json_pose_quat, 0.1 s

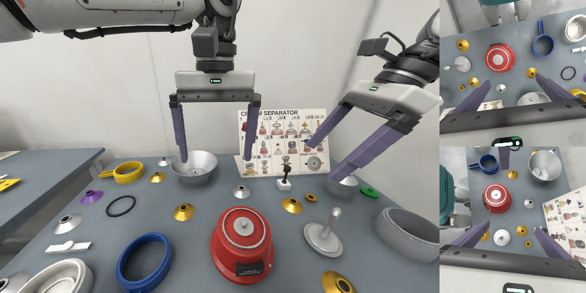R 442 -261 1028, 11 39 -91, 97 -26 0, 128. L 441 -11 1040, 0 0 -100, 0 100 0, 128. Base. Camera 161 -5 1207, 89 -5 -46, -5 -100 0
{"right": {"position": [0.442, -0.261, 1.028], "rotation": [0.125, -0.775, -0.597, -0.165], "gripper": 0.128}, "left": {"position": [0.441, -0.011, 1.040], "rotation": [0.000, -0.001, 1.000, 0.000], "gripper": 0.128}, "base": [0.000, 0.000, 0.000]}

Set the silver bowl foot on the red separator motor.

{"right": {"position": [0.438, -0.264, 1.024], "rotation": [0.126, -0.776, -0.595, -0.167], "gripper": 0.088}, "left": {"position": [0.442, -0.006, 1.037], "rotation": [-0.002, -0.012, 1.000, 0.000], "gripper": 0.088}}
